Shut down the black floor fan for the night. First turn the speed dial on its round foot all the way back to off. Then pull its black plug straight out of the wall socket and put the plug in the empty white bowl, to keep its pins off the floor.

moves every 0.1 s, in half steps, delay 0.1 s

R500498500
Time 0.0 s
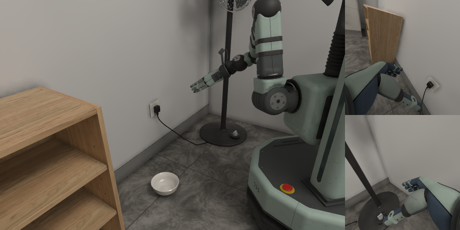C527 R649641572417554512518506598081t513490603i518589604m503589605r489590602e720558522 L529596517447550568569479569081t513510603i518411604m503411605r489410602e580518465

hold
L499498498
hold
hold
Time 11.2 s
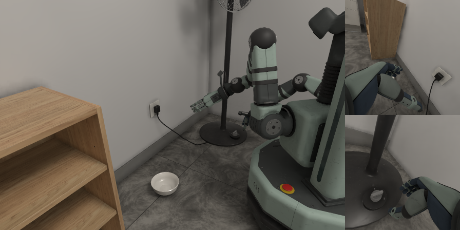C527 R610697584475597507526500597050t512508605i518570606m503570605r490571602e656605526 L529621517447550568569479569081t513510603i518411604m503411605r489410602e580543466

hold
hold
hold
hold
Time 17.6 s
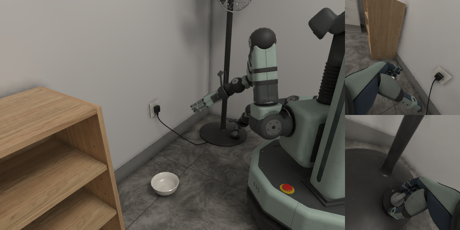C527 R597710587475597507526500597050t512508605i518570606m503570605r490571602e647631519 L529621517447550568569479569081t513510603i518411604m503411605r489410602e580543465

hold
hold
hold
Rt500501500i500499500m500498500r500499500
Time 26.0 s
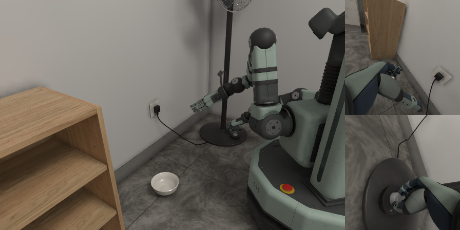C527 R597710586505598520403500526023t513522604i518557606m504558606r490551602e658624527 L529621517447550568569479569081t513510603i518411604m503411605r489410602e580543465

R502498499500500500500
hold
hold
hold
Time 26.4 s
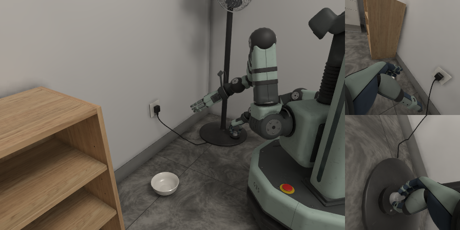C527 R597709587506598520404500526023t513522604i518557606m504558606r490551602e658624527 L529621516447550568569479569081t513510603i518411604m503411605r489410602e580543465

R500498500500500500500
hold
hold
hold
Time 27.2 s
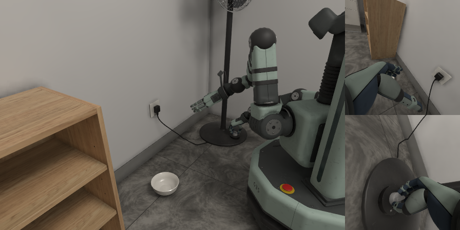C527 R597709587506598520404501527023t513522604i518557606m504557605r490551602e658624526 L529621517447550568569479569081t513510603i518411604m503411605r489410602e580543465

R501498494501498502500t500514496i499489497m500493497 L490510506503498505500t500499500i500501500m500501500r500502500
R500498493501496502500t500505499i499496499m500497499 L476526515505496511500t500496501i500504501m500505500r500505500
R500496493t500499500i501500500m501500500 L457548529507492519500t500492501i500508501m500508500r500508500
R501488494i501500500m501500500r500501500 L440564540510490527500t500490501i500510501m500510500r500510500
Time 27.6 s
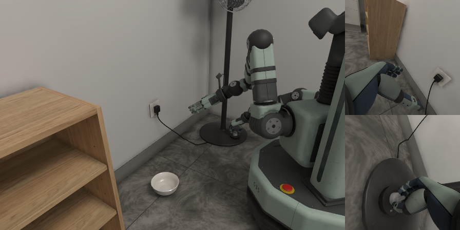C527 R597709586505598520403500526025t512521604i518558606m504559606r490551602e658624527 L524626520441544568568482571079t513507604i518415605m503415605r490415602e580548478

R501480497t501499500i500501500m500500499r500502500 L425576550511488533500t500489500i500511500m500511500r500511500
R500468500t501499500r500502500 L418576554514486536500t500495500i500504500m500505500r500505500e509642648
R502454499t501497500i500503500m500502499r500503500 L413572560515486538500t500496500i500504500m500505500r500504500e504658625
R504440495t500494500i500507500m500506500r500508500 L410562564515486538500t500491500i500505500m500503500
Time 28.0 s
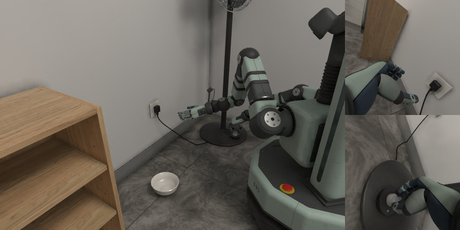C527 R597703586505598520403500525027t513519604i518559606m504560605r490553602e659616528 L507640532426521564564493576060t513497605i518424606m503424605r490424602e581575508

R510422489t500491500i500509499m500509500r500510500 L409548562512486535500t500498500i500501500m500501500
R513410480t500489500i500511499m500510500r500513500 L414534559512488530500t500496500i500501500m500501500
R521404470t500489500i500511500m500511500r500513500 L433516547507494519500t500503500i500499500
R529408460t500490500i500509500m500509500r500513500 L455506531
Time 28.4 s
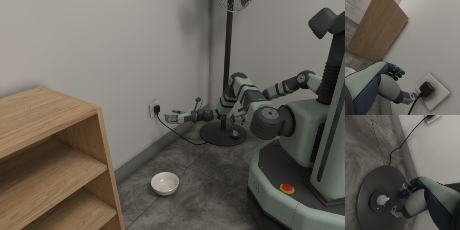C527 R600686582505598521403500526050t513508604i518571605m504571605r490567602e662596527 L489648544419500559559500581054t513493605i518427606m503426605r490425602e574601517

R537410453r500510500 L479496516
R540418447t500497500
R540422447
R537428450e541428467
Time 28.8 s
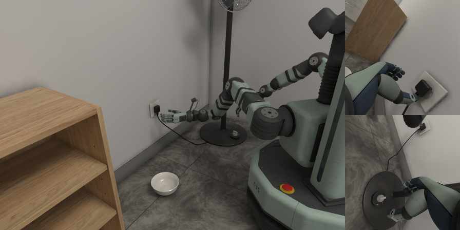C527 R608668571505598521403499526062t513502604i518576605m504577605r489577603e670575521 L486648546419500559559500581056t513495605i518427606m503426605r490425602e573603517

R529444463e535448473
R520464476
R510482486 L500498500
hold
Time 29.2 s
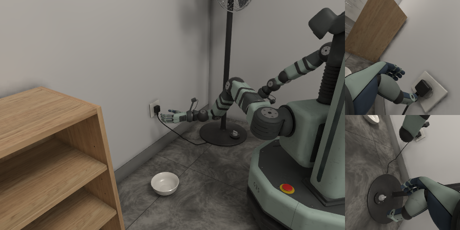C527 R612660566505598520403500526062t513502604i518576605m504577605r489577602e675567516 L486648546419500559559500581056t513495605i518427606m503426605r490425602e573603517

hold
hold
R500498500
hold
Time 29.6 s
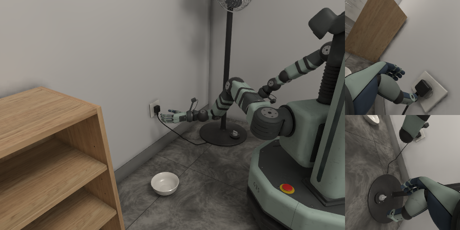C527 R612660566505598520403500526062t513502604i518576605m504577605r489577603e675567516 L486648546419500559559500581056t513495605i518427606m503426605r490425602e573603517

L501496497
hold
hold
hold
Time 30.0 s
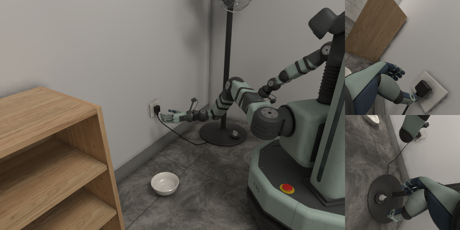C527 R612660566505598520403500526062t513502604i518576605m504577605r489577602e675567516 L486648545419500559559500581056t513495605i518427606m503426605r490425602e573603517

hold
hold
hold
hold
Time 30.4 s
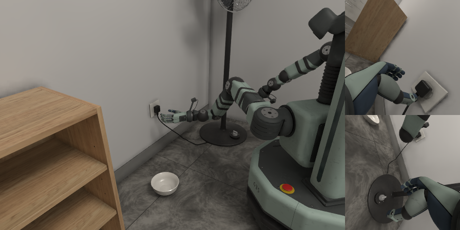C527 R612660566505598520403500526062t513502604i518576605m504577605r489577603e675567516 L486648545419500559559500581056t513495605i518427606m503426605r490425602e573603517

hold
hold
hold
hold
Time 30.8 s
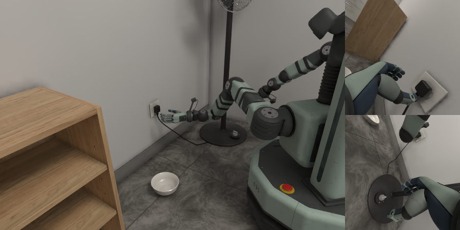C527 R612660566505598520403500526062t513502604i518576605m504577605r489577602e675567516 L486648545419500559559500581056t513495605i518427606m503426605r490425602e573603517

hold
hold
hold
hold
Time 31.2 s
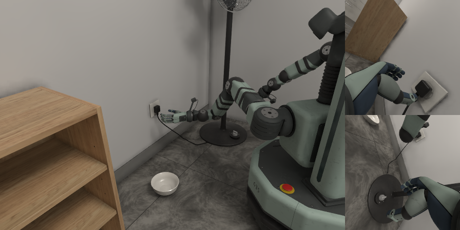C527 R612660566505598520403500526062t513502604i518576605m504577605r489577602e675567516 L486648545419500559559500581056t513495605i518427606m503426605r490425602e573603517

hold
hold
hold
hold
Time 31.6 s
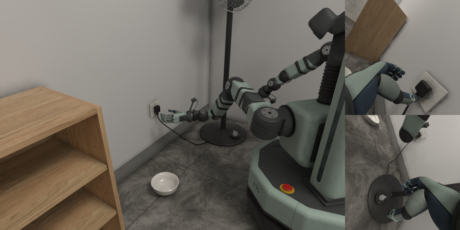C527 R612660566505598520403500526062t513502604i518576605m504577605r489577602e675567516 L486648545419500559559500581056t513495605i518427606m503426605r490425602e573603517

hold
hold
hold
hold
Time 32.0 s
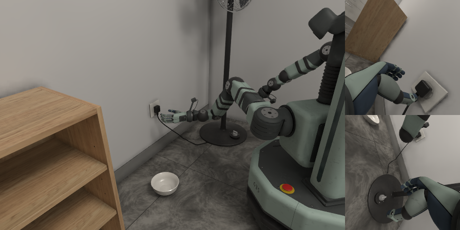C527 R612660566505598520403500526062t513502604i518576605m504577605r489577603e675567516 L486648545419500559559500581056t513495605i518427606m503426605r490425602e573603517

hold
hold
hold
hold
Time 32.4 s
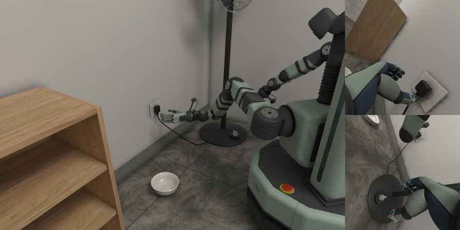C527 R612660566505598520403500526062t513502604i518576605m504577605r489577602e675567516 L486648545419500559559500581056t513495605i518427606m503426605r490425602e573603517

hold
hold
hold
hold
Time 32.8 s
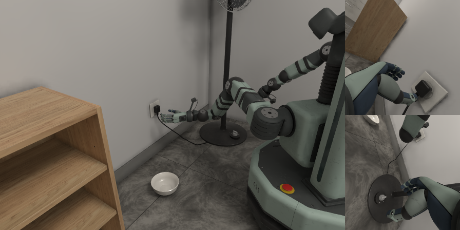C527 R612660566505598520403500526062t513502604i518576605m504577605r489577602e675567516 L486648545419500559559500581056t513495605i518427606m503426605r490425602e573603517

hold
hold
hold
hold
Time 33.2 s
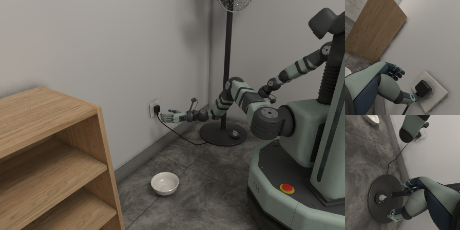C527 R612660566505598520403500526062t513502604i518576605m504577605r489577603e675567516 L486648545419500559559500581056t513495605i518427606m503426605r490425602e573603517

hold
hold
hold
hold
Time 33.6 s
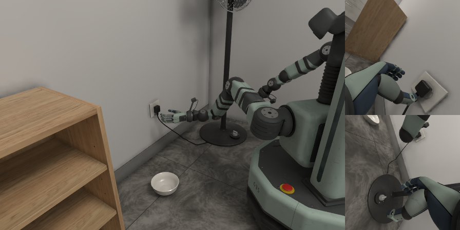C527 R612660566505598520403500526062t513502604i518576605m504577605r489577602e675567516 L486648545419500559559500581056t513495605i518427606m503426605r490425602e573603517

hold
hold
hold
hold
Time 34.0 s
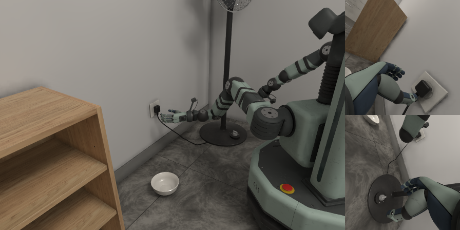C527 R612660566505598520403500526062t513502604i518576605m504577605r489577603e675567516 L486648545419500559559500581056t513495605i518427606m503426605r490425602e573603517

hold
hold
hold
hold
